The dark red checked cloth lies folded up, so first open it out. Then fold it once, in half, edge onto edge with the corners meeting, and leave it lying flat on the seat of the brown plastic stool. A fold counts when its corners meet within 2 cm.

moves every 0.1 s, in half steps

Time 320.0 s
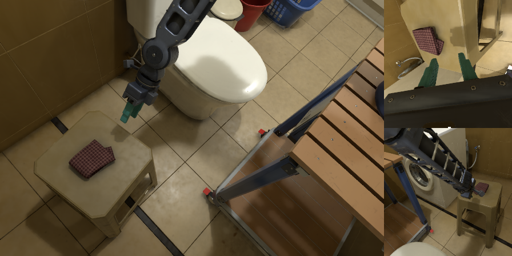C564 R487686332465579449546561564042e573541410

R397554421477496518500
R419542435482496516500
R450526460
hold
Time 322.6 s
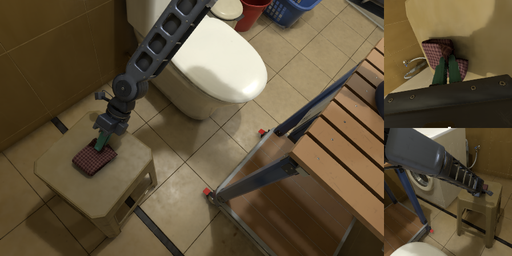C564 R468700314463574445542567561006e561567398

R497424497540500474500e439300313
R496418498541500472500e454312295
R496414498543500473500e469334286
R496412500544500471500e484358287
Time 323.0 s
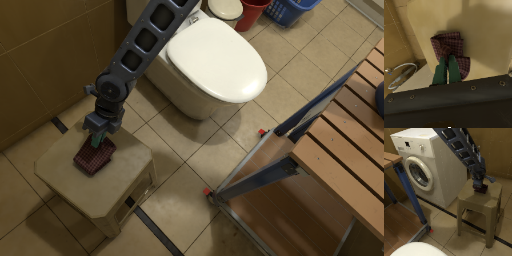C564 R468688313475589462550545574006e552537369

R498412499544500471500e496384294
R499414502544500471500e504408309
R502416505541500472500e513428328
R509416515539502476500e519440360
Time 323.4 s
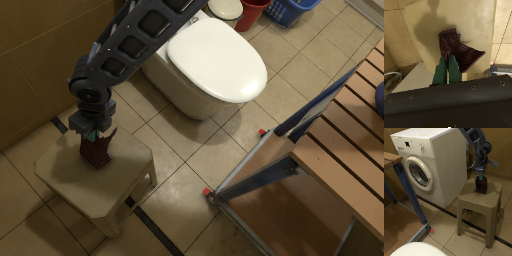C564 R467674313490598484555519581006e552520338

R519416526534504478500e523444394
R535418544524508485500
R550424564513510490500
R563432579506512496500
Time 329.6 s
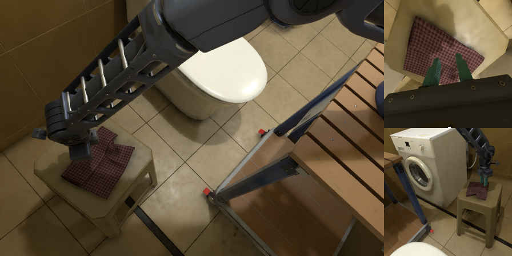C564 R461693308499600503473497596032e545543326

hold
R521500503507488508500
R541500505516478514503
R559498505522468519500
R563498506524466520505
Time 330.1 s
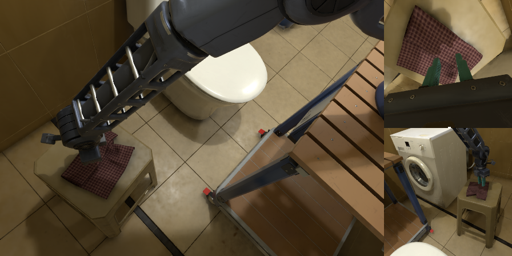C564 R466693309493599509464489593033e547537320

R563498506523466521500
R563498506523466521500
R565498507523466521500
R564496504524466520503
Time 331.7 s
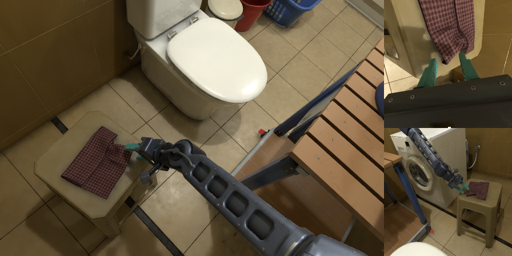C564 R494700312436572527434431529045e595579223

R465518515505496504477
R478510510
R494508504500500500469
R503506499
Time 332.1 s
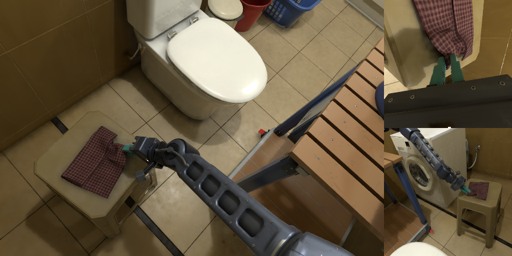C564 R489702314434571527435429527004e594585224

R505504498
hold
hold
hold
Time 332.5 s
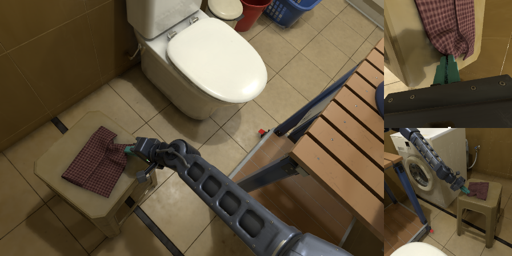C564 R490703314434571527435429527004e594585224

R506484496504508495500
R510468493507518490500
R513454490511524485500
R513450490512526483500
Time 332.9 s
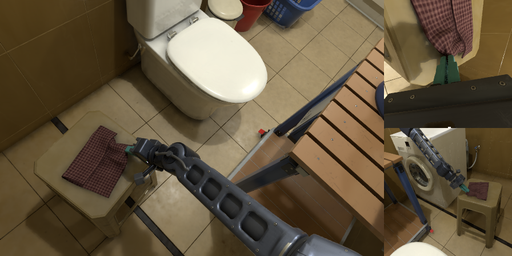C564 R491699313440572533434431529003e593575225

R516448489513526482500
R513450490512526483500
R510462492508520488500
hold
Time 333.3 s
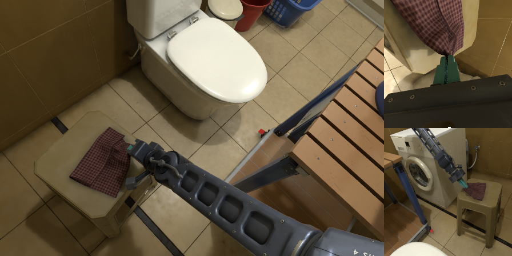C564 R493691311452575546432435534003e588556230

R503492499502504496500
hold
hold
hold
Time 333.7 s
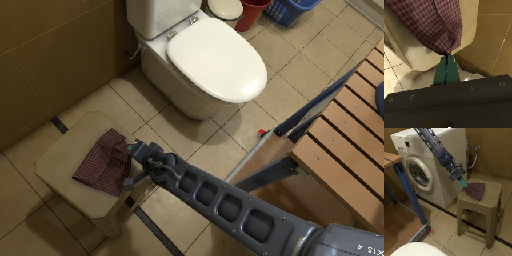C564 R494690311454575547432436535003e587553231

R514520502494500493500
R527542503488500488500
R533558504479498484500
R529562498472494483500
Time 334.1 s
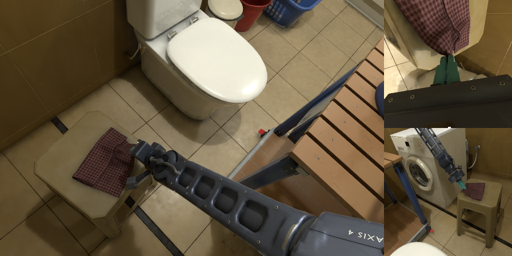C564 R497696311457579543429441538003e582551236

R522562495468492483500
R513556490467490485500
R509540491474492489500
R502520495
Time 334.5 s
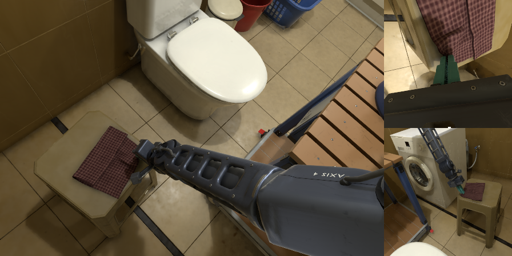C564 R500705311463589527422454543003e570545252

hold
hold
hold
R500500500500500500519
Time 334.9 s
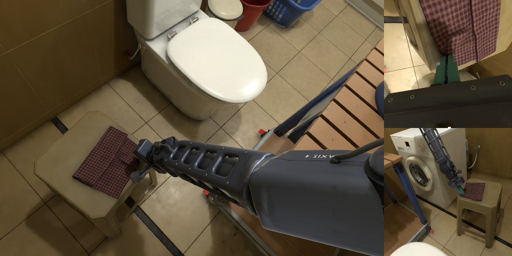C564 R500706310463590524421456544003e568544256

hold
hold
hold
hold
hold
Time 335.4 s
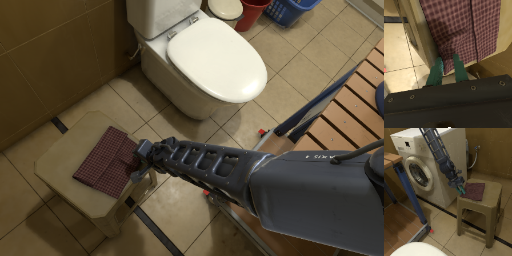C564 R500706310463590524421456544022e568544255

R500494500
R499470497498500499500
R496446494493500497500
R484446491483498494505e469410594
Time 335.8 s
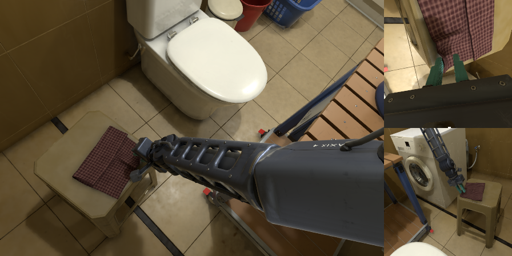C564 R500701310464591522421458544022e567539258

R474466490475496491503
R467486492470494489500
R462494492470494489500
R462496492471496491500
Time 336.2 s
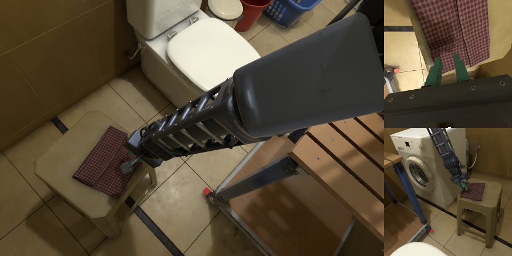C564 R495698308469595507418470548025e558527284

R465498491473496492500
R467498492475496493500
R468498494477496492500
R468496492477494492505
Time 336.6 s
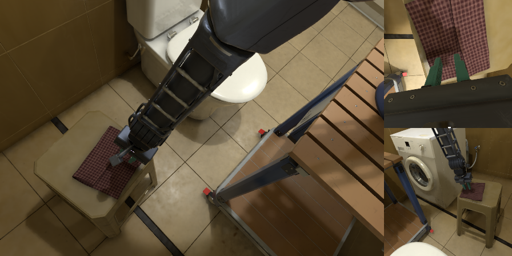C564 R489698307473596494416479550025e551525317

R468496494477496492503e488542731
R466494493475496493500e497564736
R462492492473496492500e509582725
R459494493469494491500e517604716
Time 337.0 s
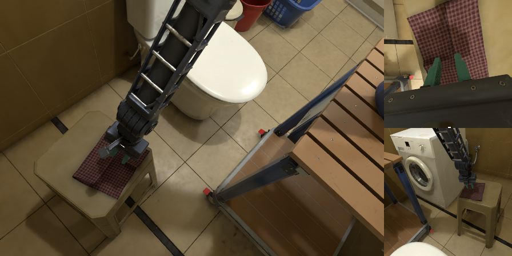C564 R484697306478595480414490549028e550533353

R454492490466494489500e527628705
R453492492465494491500e532630674
R468492494475496493500e525596614
Re514552557
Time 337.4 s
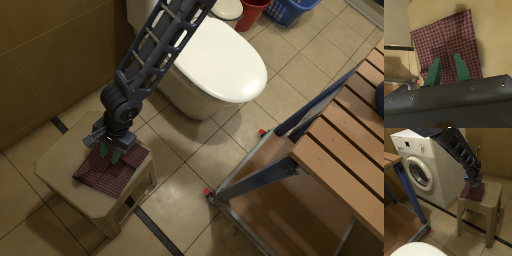C564 R477696305483592464412503547028e554552381

R495498498494498499505
hold
hold
hold
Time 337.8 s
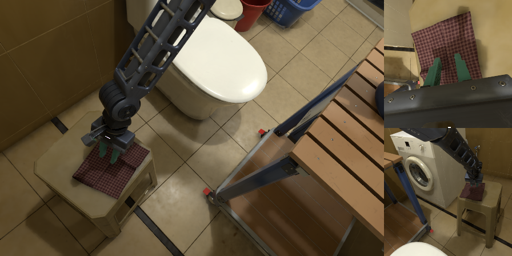C564 R477696304484591463412503547031e555555385

R500500500500500500505
R500500500500500500497
hold
hold
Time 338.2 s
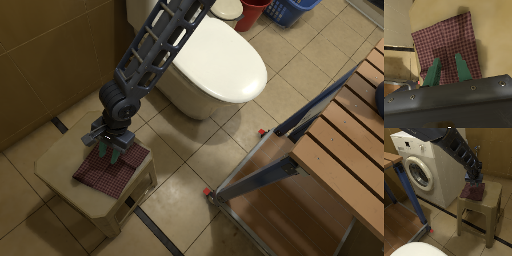C564 R477696304484591463412503547030e555555385

R490522483
R481542469500498500500
R482556468
R487552481500498500500
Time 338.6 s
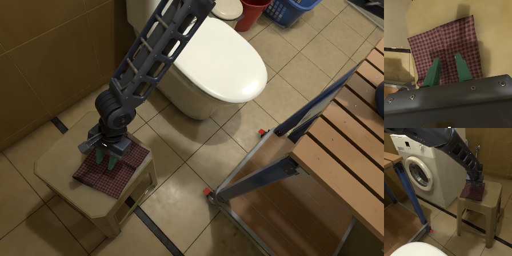C564 R474702300484591462411504546030e553561381

R494536493
R498520499500500500490
R497508503
R494504504500500500480
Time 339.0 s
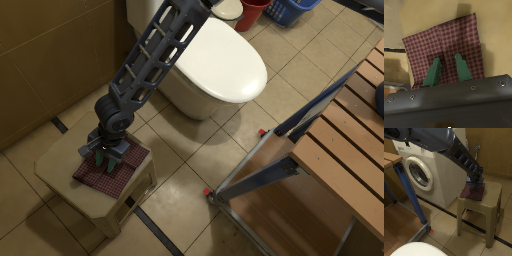C564 R473706300484591462411504546025e552565380

R489502506
R489502506500500500493
R489500506500500500495
R489502506
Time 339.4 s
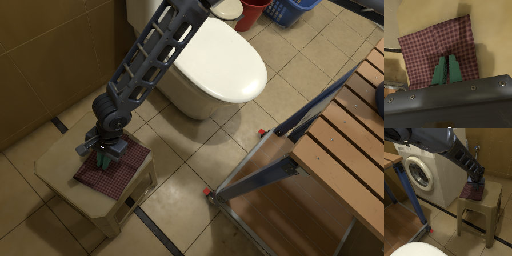C564 R472706301484591462411504546008e552566381

hold
hold
hold
hold
R483480508
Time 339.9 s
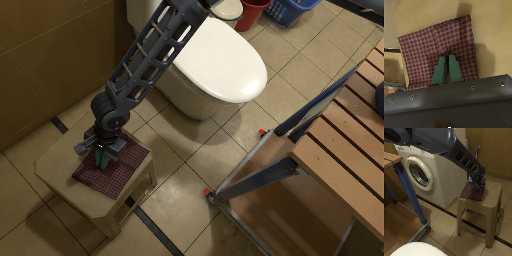C564 R471706301484591462411504546008e552567381

R465464515499500497500
R440462526497502492500
R425476530491502485500
R417492533489504480500
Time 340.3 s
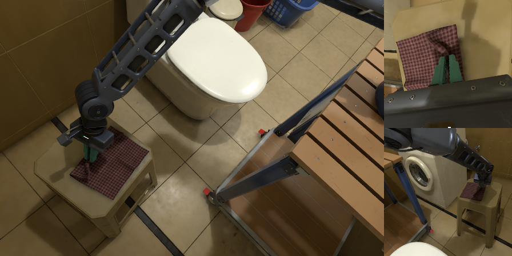C564 R461701305489591460412509546008e553571383

R414500536486504476500
R415506534485504474500
R419512534483504470500
R427518531485502474500
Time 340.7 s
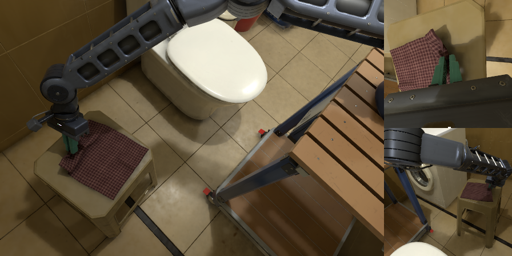C564 R447702311502588453416527546008e552589376

R435524528488502482500
R451522522493500490500
R470516513
hold
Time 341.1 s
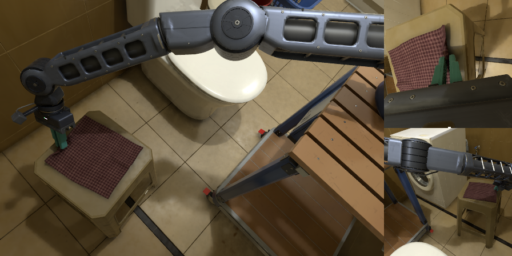C564 R440705315508585449418535545008e550605358

hold
R500500500502502501500
hold
hold
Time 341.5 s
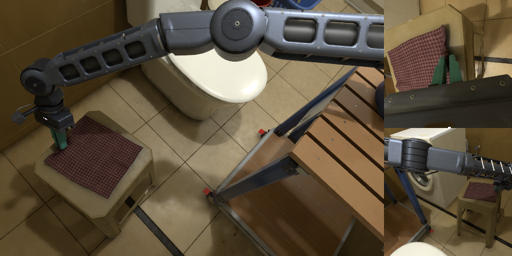C564 R439705315507586449418534546008e550605357

R500500500
R500500500500500500518
hold
hold
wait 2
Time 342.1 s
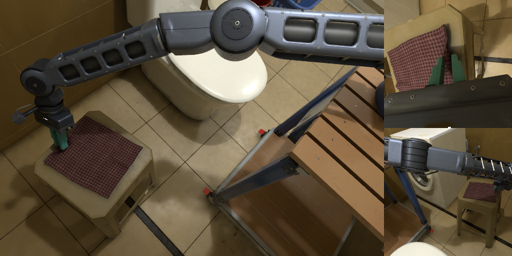C564 R439705315507586449418534546026e550605357

hold
R499494502
R497468507
R494444513500500504505
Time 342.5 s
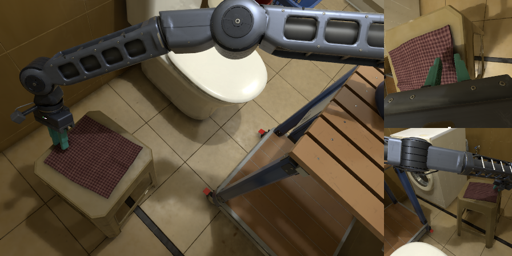C564 R439704315507586449418534546026e549604358

R497442516502498516500
R502460516503498528504
R509480519503498537500
R513486521504500539504e532442615
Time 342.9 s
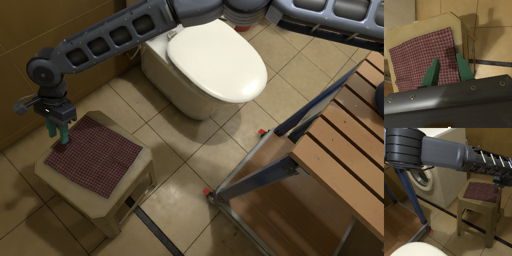C564 R439696318494587451413520546039e551592373

R514488522504500541500
R513488521504500539500
R511492516502498529500
hold
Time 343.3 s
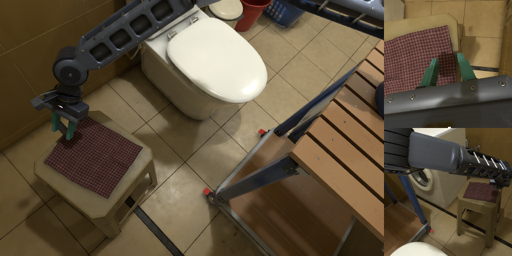C564 R441695321477585453411501546039e556584389

hold
hold
hold
R496530494
R493558490
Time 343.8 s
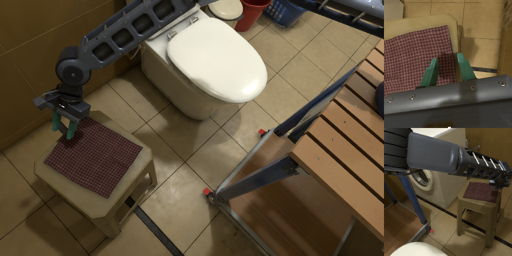C564 R441695322476585453411500545039e557584390

R493572490
R494560495
R496540498
R500522500500500500490
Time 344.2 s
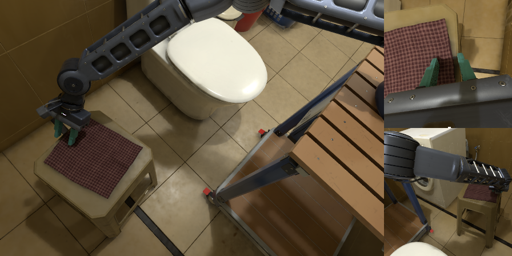C564 R440706320476585452411500545039e556593385

R503508497
R509506495502500501480
R511506494
R511506494502500501490
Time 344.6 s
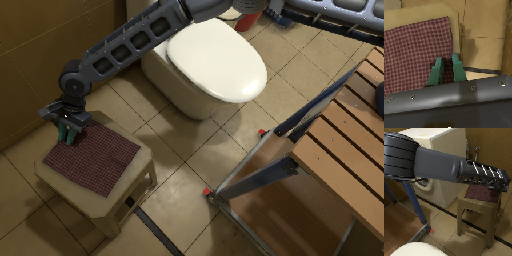C564 R441706320476585453411500545019e556593386

R514506493
R513506495500500500495
R516506494
R513506495
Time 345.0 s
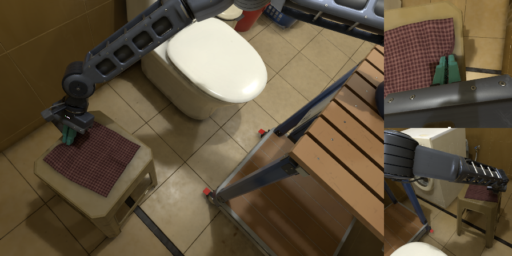C564 R443706319475584452411500545005e557591387

R511506496
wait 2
R503506497
hold
R503506497501500498500
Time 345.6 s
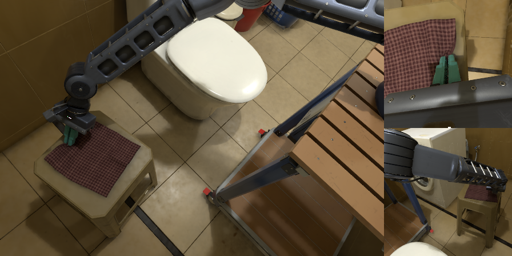C564 R444706318475585453411500545005e557591387

hold
hold
R515484491503500503500
R529462484504500506500
R540440479506500511500
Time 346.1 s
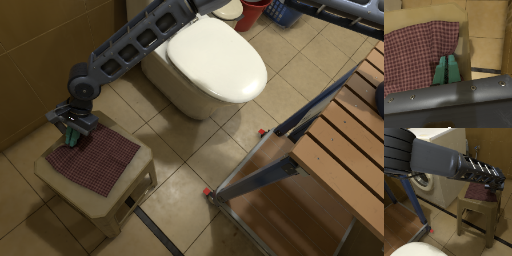C564 R447703317473585454411497546005e557587389

R548432476509500515500
R557432471513500521500
R568438467515500526500e488328459
R571452464514498528500e478318411
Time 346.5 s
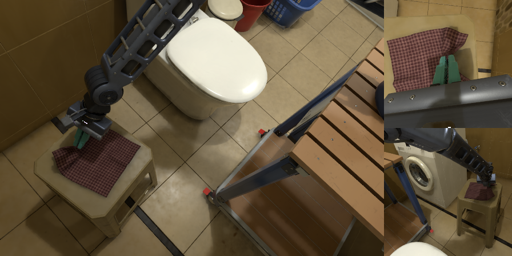C564 R456692312463584460412483545005e556563388

R570466466513498525500
R565474468513498525500
R561482472515500526500e475362287
R558488473514500528500e483398289
